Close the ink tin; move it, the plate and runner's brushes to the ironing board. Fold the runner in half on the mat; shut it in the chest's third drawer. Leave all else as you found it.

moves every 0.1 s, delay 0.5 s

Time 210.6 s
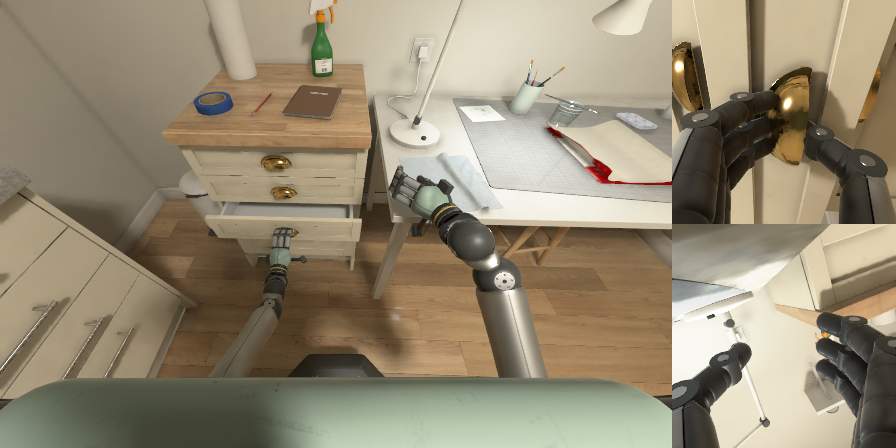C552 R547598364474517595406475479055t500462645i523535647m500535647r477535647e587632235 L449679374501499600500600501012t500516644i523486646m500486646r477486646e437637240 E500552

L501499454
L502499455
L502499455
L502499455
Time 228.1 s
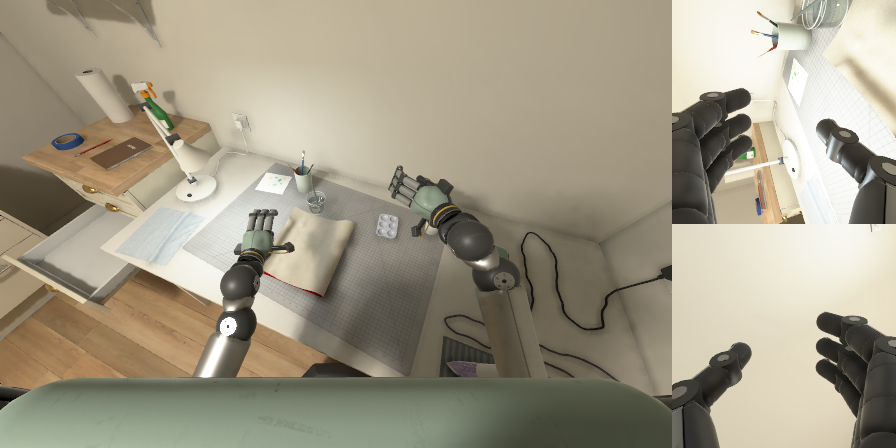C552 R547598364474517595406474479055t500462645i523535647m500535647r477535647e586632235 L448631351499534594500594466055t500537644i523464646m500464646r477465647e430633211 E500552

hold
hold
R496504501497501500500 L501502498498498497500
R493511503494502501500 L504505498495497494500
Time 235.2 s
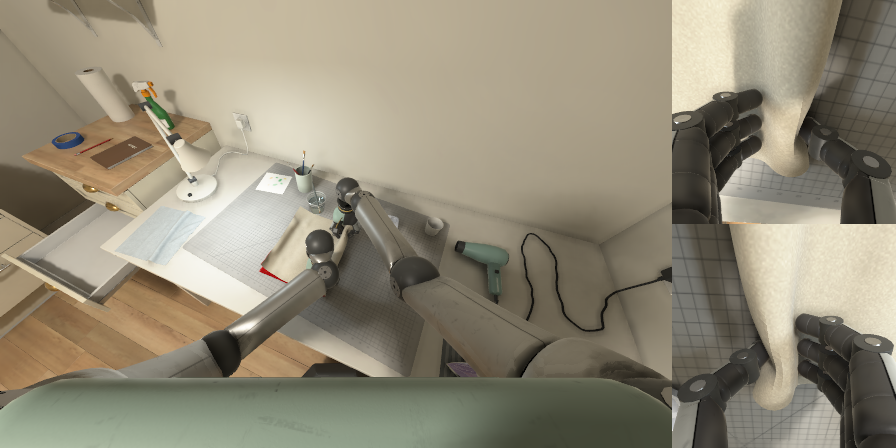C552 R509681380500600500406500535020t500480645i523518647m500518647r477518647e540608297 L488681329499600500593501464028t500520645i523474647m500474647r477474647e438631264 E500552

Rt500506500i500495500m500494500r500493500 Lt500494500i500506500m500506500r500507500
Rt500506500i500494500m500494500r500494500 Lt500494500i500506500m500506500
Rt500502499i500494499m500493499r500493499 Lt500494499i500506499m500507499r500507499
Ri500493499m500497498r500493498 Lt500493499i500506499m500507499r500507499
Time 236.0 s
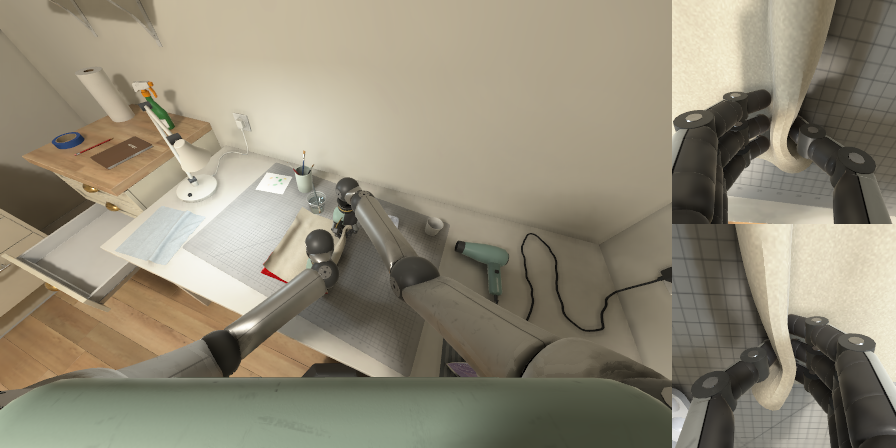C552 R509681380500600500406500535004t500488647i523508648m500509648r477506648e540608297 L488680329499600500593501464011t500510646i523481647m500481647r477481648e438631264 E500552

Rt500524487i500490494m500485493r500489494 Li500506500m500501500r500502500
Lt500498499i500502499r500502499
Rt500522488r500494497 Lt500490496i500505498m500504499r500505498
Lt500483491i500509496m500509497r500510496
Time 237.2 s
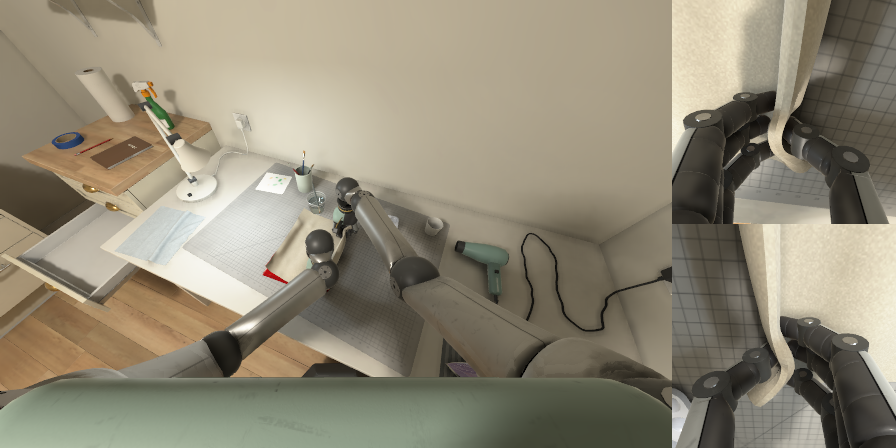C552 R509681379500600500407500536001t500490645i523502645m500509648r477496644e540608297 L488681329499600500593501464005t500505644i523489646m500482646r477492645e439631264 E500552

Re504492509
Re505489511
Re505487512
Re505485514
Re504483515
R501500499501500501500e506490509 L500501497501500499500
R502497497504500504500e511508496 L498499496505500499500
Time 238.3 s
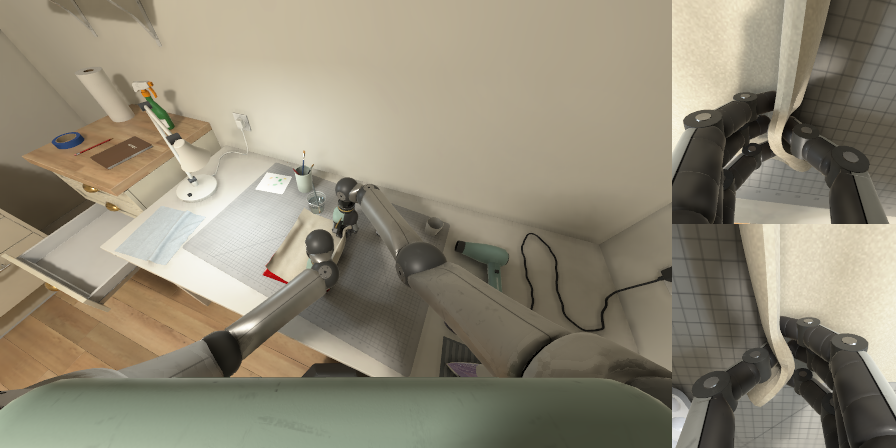C552 R508681379500600500407500536001t500490645i523501645m500509648r477496644e543602303 L488680329499600500593501464005t500504644i523489646m500482646r477492645e439631264 E500552

R504485489515500512500 L489488496518500497500
R504484489515500512500 L485484499518500497500
R504483488514500513500e527519467 L482482502519500497500
R503481488514500513500 L480482503519500497500
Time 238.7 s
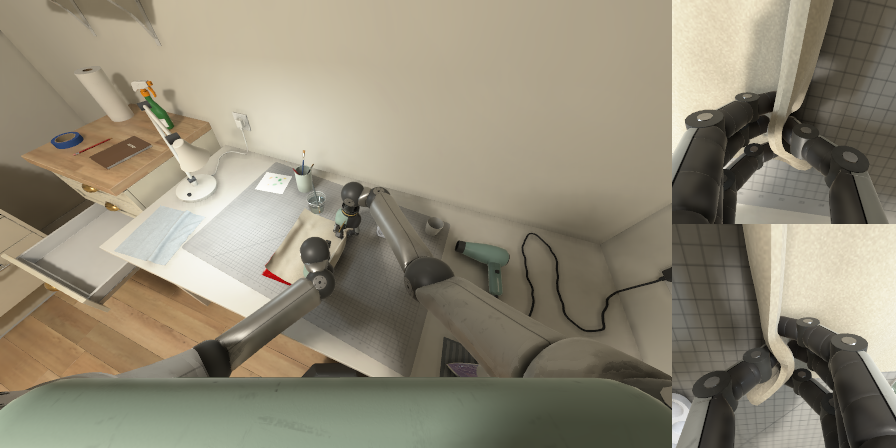C552 R509679377491599510407488535001t500491645i523501645m500510648r477495643e549611295 L487679327502599513593503464005t500504644i523490645m500481647r477495644e433633258 E500552

R502481489515500513500 L478482503519500498500i500506498
R501482490515500512500 L478482504520499498500
R500481492514500512500 L479482505519500498500
R500480494513501512500i500492496 L481481507518501498500m500514495
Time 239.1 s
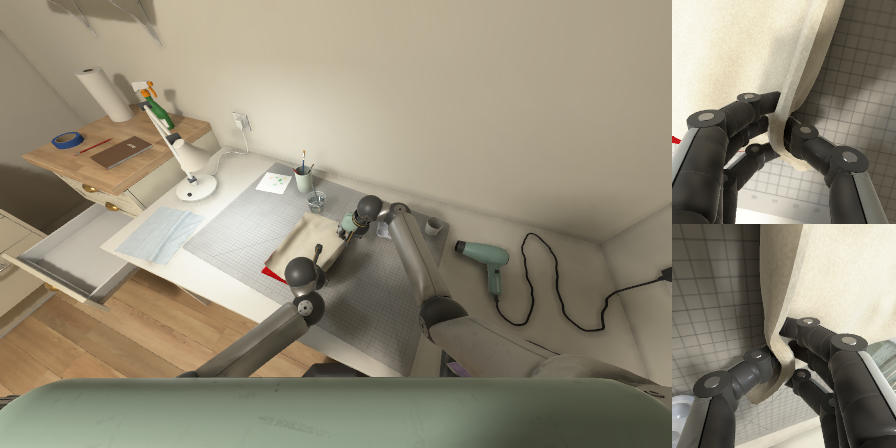C552 R510673372474592531411465530001t500491645i523501645m500510648r477494643e558625279 L482673327507592539594508466005t500504644i523492645m500481647r477496644e428635243 E500552

R500479496511503511500 L482479509516503502500
R500477497508505509500 L483477511512505509500
R499476499505507508500 L483476514509506514500
R498476502503507508500 L485476517507506516500
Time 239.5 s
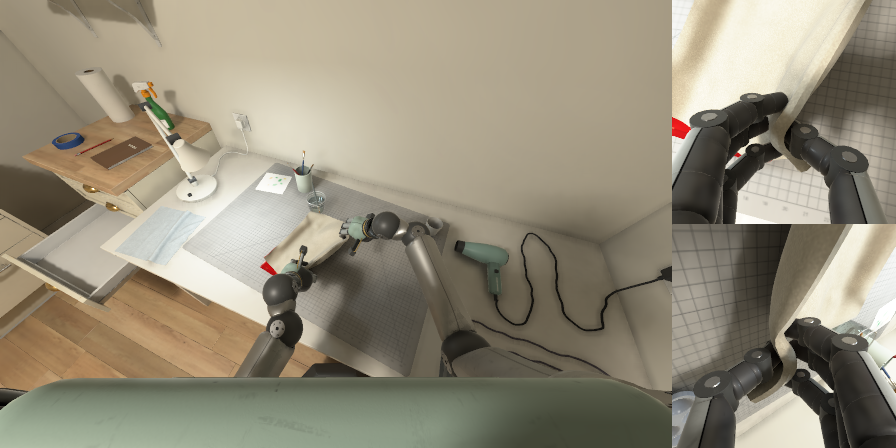C552 R510665368458577548420444521001t500492645i523502645m500511648r477494642e568631265 L473665331510578562594514469005t500503644i523494644m500481647r477496644e439634213 E500552

R497475503502507509500 L485475518507506516500
R497474503502508509500 L485474517507506516500
R496475502503508508500 L485475517507506516500
R496474502503508508500 L486474517507506517500
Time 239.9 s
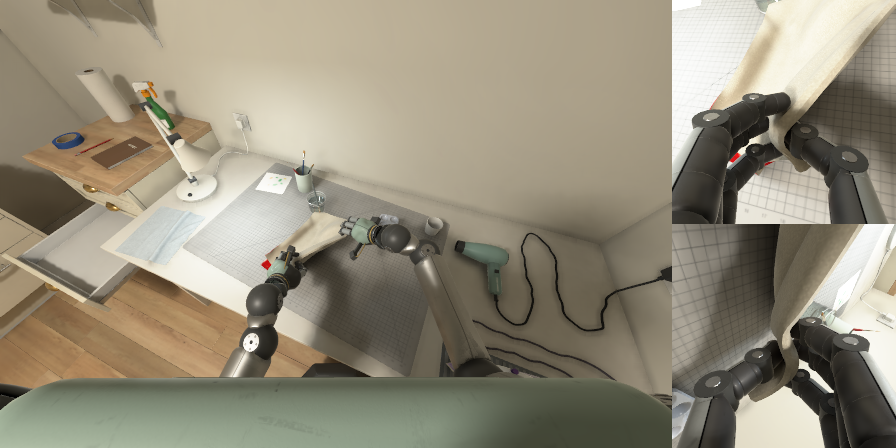C552 R509656366449562560431429515001t500492644i523503646m500511648r477493642e571634253 L466657335510563577591525468005t500504644i523496644m500481647r477496644e434632206 E500552

R496475502502507508500e484502493 L486475517506506517500
R495475502502507508500e479502492 L486475517506507516500
R495474502503508509500e476501491 L486474517507507516500
R494472502503508509500t500518490e478501493 L485472517507506516500
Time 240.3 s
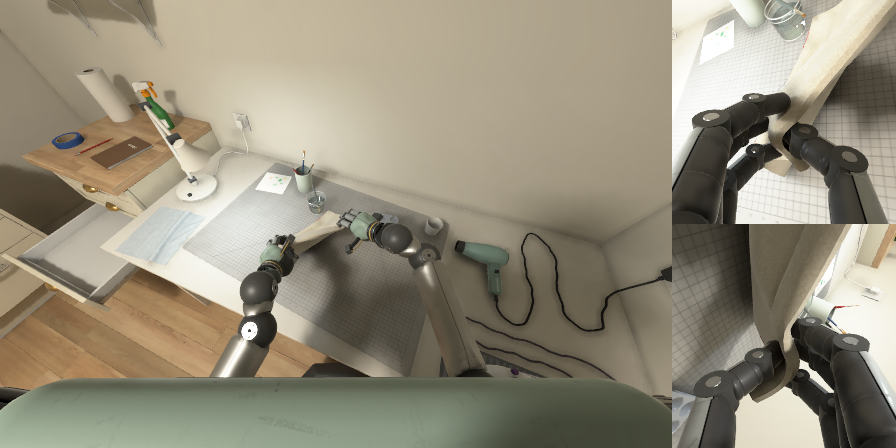C552 R507647367449554567442421520001t500492644i523503646m500511648r477493642e567635249 L460647343503557582579549463005t500503644i523496644m500481647r477496644e430634213 E500552

R493468502502508508500e487500499 L485468517507506516500r500503499
R492463502502508508500e490499504 L485463518507507516500
R491461502503507508500 L485461518507507516500
R489460502503507508500 L484461517507506516500
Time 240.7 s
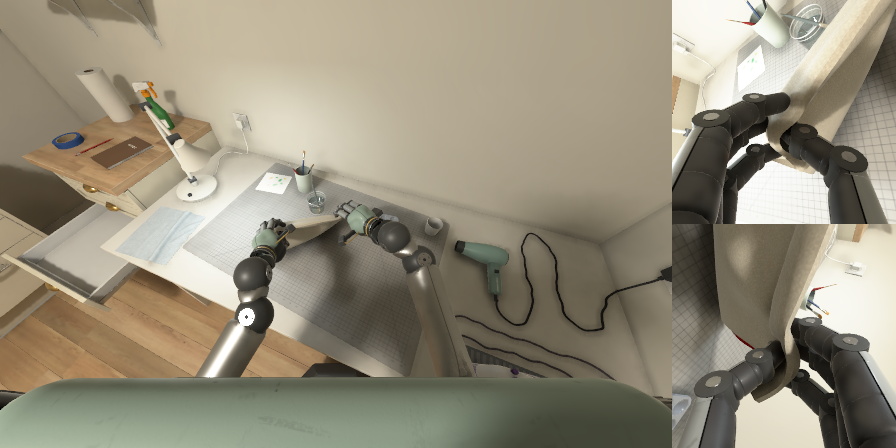C552 R505636368451546574454414523001t500493644i523503646m500512648r477493642e560636246 L454636351499549587561569461004t500503644i523496644m500481647r477496643e425635222 E500552

R489458501502508509500 L484460517507506517500
R489459501502508509500 L484459517507506517500
R490463501502507508500 L486463515506506514500
R493471501502505506500e499497516 L489471512505505511500
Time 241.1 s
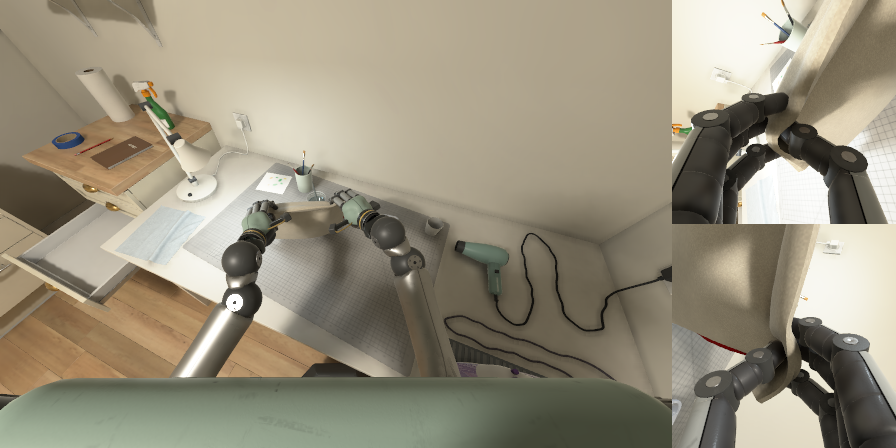C552 R501623369454538581468408525001t500493644i523503646m500512649r477493642e553636245 L449623359497540592538585464004t500503644i523495644m500481647r477497643e417633231 E500552

R497480500502504504500e509498516 L493481507503503508500t500483490
R501489499 L497490503
hold
hold
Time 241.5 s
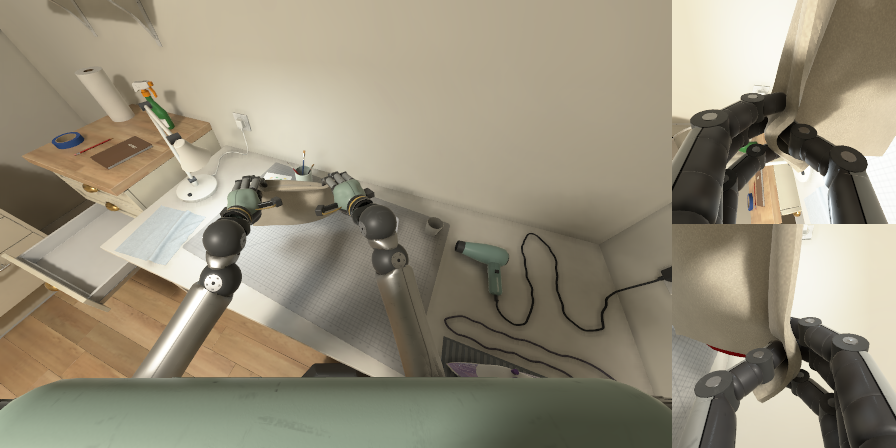C552 R496607370459530586483405525001t500493644i523503646m500512649r477493642e546635247 L442607366497530595513595470004t500502644i523494644m500481647r477497643e407630241 E500552

L499498499
L499498499
hold
B497501498
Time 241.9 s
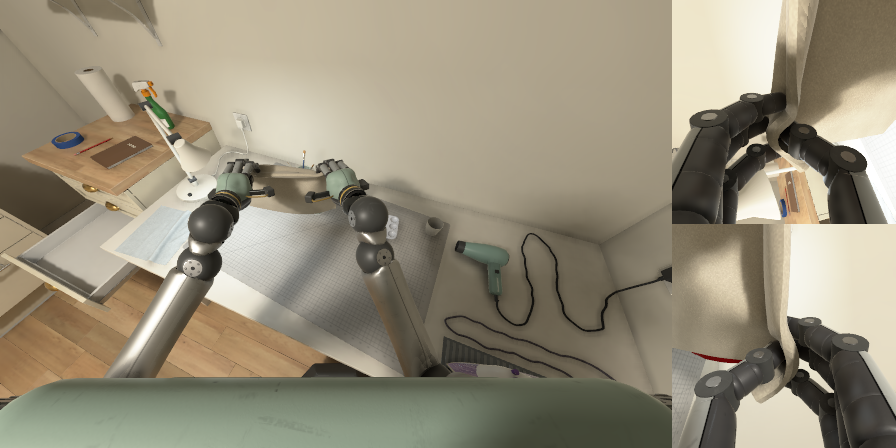C552 R493598371463526589490403524001t500493644i523503646m500512649r477493642e547634252 L439599370499526597501597474004t500502643i523494644m500480647r477497643e401626245 E500552

B490503493
B479507486
B468511479
B459514473
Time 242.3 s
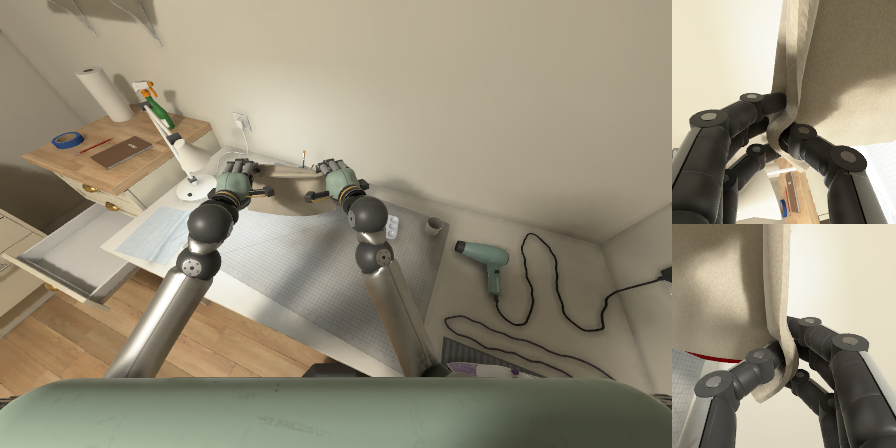C552 R493598371463526589490403524001t500493644i523503646m500512649r477493642e547634253 L439598370499526597501597474004t500502643i523494644m500480647r477497643e401626245 E500552

B450517467
B445519463
B441521460
B440521459
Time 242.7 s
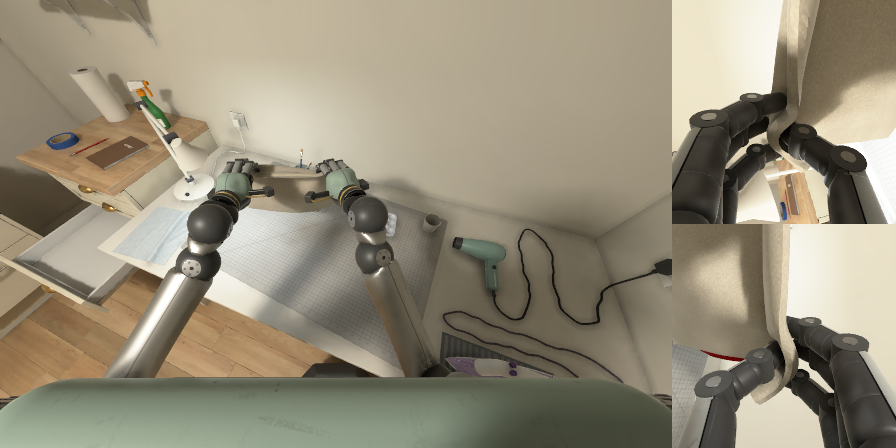C552 R493599370463526589490404524001t500493644i523503646m500512649r477493642e546634251 L439599369499526596500596474004t500502643i523494644m500480647r477497643e401626243 E500552

B437522457
B440521460
B442521461
B449518465
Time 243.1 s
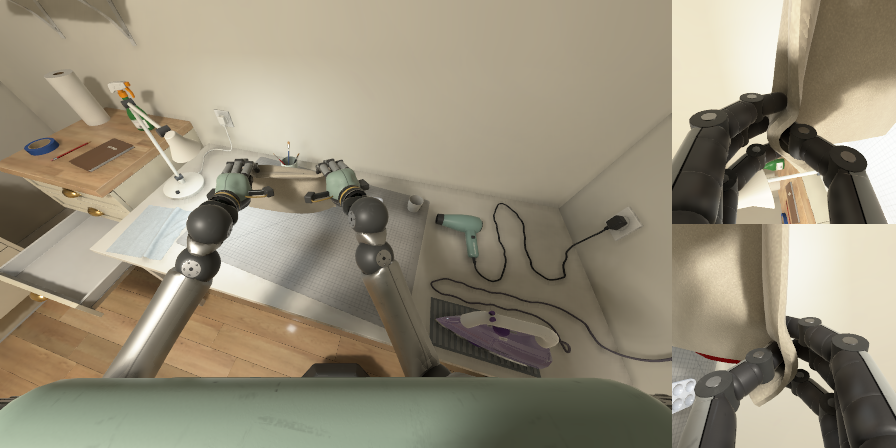C552 R493598370463526589490403524001t500493644i523503646m500512649r477493642e546634252 L439598370499526597500597474004t500502643i523494644m500480647r477497643e401626244 E500552

B457515471
B464512476
B475508483
B485505490
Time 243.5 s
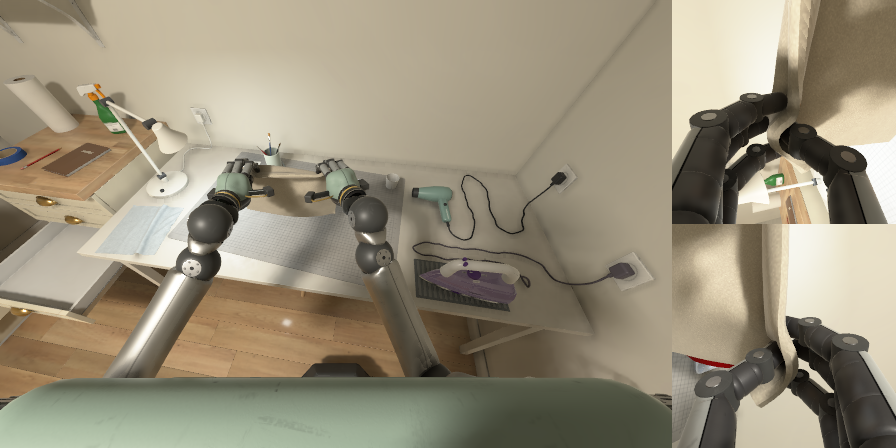C552 R493598371463526589490403524001t500493644i523503646m500512649r477493642e546634253 L439598370499526597500597474004t500502643i523494644m500480647r477497643e401626245 E500552

hold
B500503499
B501506500
B500510500
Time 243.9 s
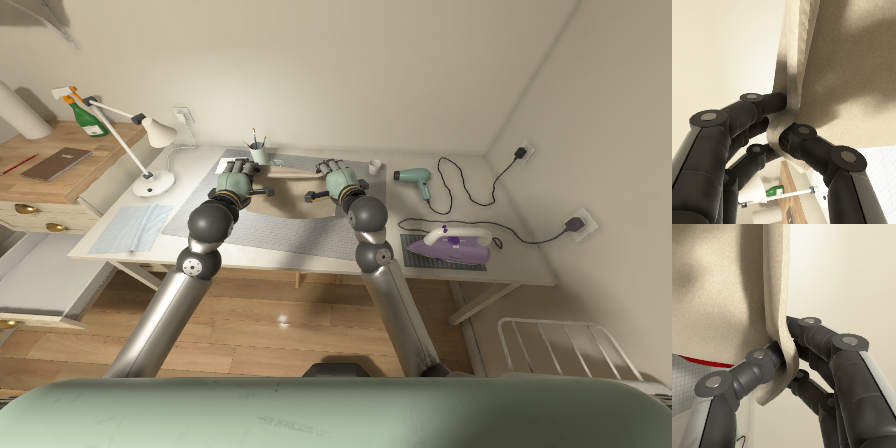C552 R493598372463526589490403524001t500494644i523503646m500512649r477493642e547634254 L439598371499526597501597474004t500502643i523494644m500480647r477497643e402626246 E500552

B500513500
B500517500
B499520500
B499524500
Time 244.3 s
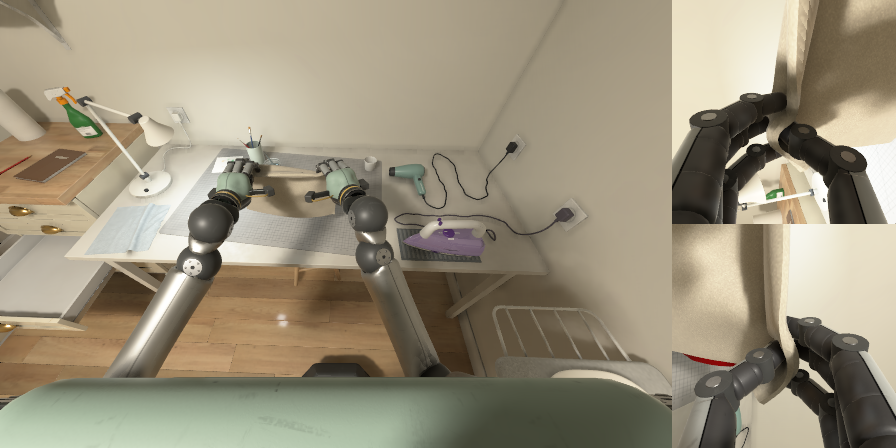C552 R493598371463526589490403524001t500494644i523503646m500512649r477493642e546634253 L439598371499526597500597474004t500502643i523494644m500480647r477497643e401626245 E500552

B500528500
B501531500
B500533500
B500537500
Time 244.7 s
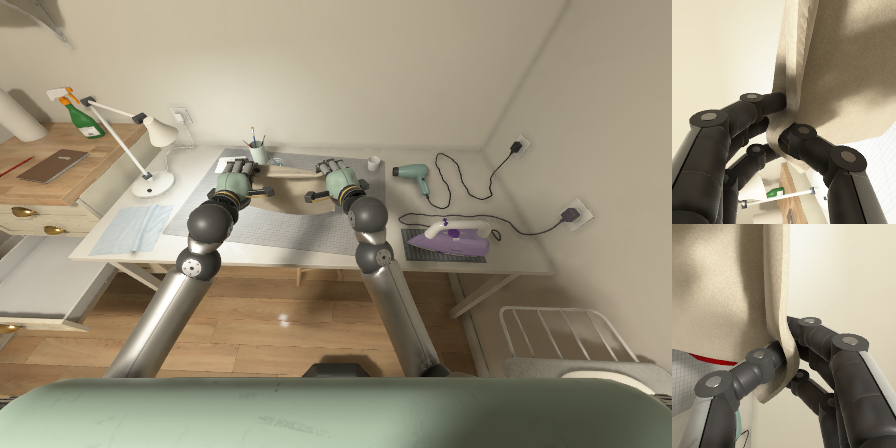C552 R493598371463526589490403524001t500494644i523503646m500512649r477493642e546634253 L439598370499526597500597474004t500502643i523494644m500480647r477497643e401626245 E500552

B500541500
B500544500
B500546500
B500549501
